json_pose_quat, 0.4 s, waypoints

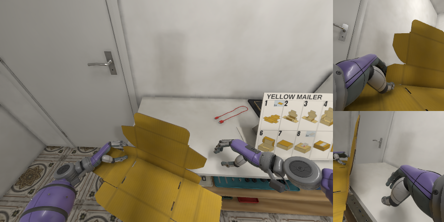R 443 -191 842, 12 48 -87, 84 42 35, 33, tips 15 22 124, 21 71 125, 4 71 125, -12 71 121. L 462 216 783, 20 -87 -45, -83 9 -56, 20, tips 17 -32 123, 20 -66 125, 4 -66 125, -12 -63 122. Base. Camera 172 6 1314, 74 6 -67, 8 -100 0
{"right": {"position": [0.443, -0.191, 0.842], "rotation": [0.068, -0.480, -0.839, -0.246], "gripper": 0.033, "thumb": [0.015, 0.022, 0.124], "index": [0.021, 0.071, 0.125], "middle": [0.004, 0.071, 0.125], "ring": [-0.012, 0.071, 0.121]}, "left": {"position": [0.462, 0.216, 0.783], "rotation": [0.171, 0.457, -0.719, 0.495], "gripper": 0.020, "thumb": [0.017, -0.032, 0.123], "index": [0.020, -0.066, 0.125], "middle": [0.004, -0.066, 0.125], "ring": [-0.012, -0.063, 0.122]}, "base": [0.000, 0.000, 0.000]}

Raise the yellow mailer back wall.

{"right": {"position": [0.443, -0.190, 0.842], "rotation": [0.069, -0.480, -0.839, -0.245], "thumb": [0.015, 0.023, 0.124], "middle": [0.004, 0.071, 0.124], "ring": [-0.012, 0.070, 0.122]}, "left": {"position": [0.461, 0.216, 0.778], "rotation": [0.170, 0.456, -0.720, 0.495], "gripper": 0.021, "thumb": [0.015, -0.029, 0.124], "middle": [0.004, -0.065, 0.125], "ring": [-0.012, -0.061, 0.122]}}
